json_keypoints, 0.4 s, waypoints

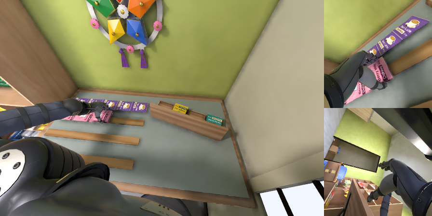R -10 203 -26, 7 100 -1, -94 7 33, 96, tips 15 -12 123, 21 106 124, 4 106 125, -13 107 122, -28 104 102. L 362 532 40, 2 -3 -100, -94 -33 -1, 78, tips 16 -3 125, 21 -96 126, 4 -96 125, -13 -96 122, -28 -92 108. Base. Head 26 49. Camera 121 34 603, 60 29 -75, 44 -90 0
{"right": {"points": [-18.8, 83.7, -25.3, 44.5, 199.3, -44.9, -64.8, 207.4, -6.9], "thumb": [15.0, -12.0, 123.1], "index": [21.1, 105.7, 124.2], "middle": [4.0, 106.2, 125.3], "ring": [-12.5, 106.7, 121.6], "little": [-28.2, 104.4, 102.2]}, "left": {"points": [359.6, 535.5, 159.7, 315.9, 516.1, 39.3, 408.2, 548.5, 40.3], "thumb": [15.5, -3.4, 124.5], "index": [20.7, -96.2, 125.7], "middle": [3.8, -96.2, 125.4], "ring": [-12.8, -96.4, 121.6], "little": [-27.5, -91.9, 108.3]}, "base": [0.0, 0.0, 0.000], "head": [0.450, 0.849]}

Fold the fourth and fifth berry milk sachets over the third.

{"right": {"points": [-18.8, 83.5, -25.3, 44.5, 199.2, -44.9, -64.8, 207.2, -6.8], "thumb": [14.9, -11.9, 123.1], "index": [21.1, 105.6, 124.3], "middle": [3.9, 106.2, 125.3], "ring": [-12.6, 106.7, 121.6], "little": [-28.2, 104.3, 102.2]}, "left": {"points": [359.8, 535.8, 162.0, 312.8, 515.2, 41.5, 411.8, 550.0, 42.7], "thumb": [15.6, 0.8, 124.3], "index": [20.7, -100.0, 125.4], "middle": [3.8, -100.7, 125.4], "ring": [-12.8, -100.7, 121.5], "little": [-27.5, -95.5, 107.0]}, "base": [0.1, 0.0, 0.000]}
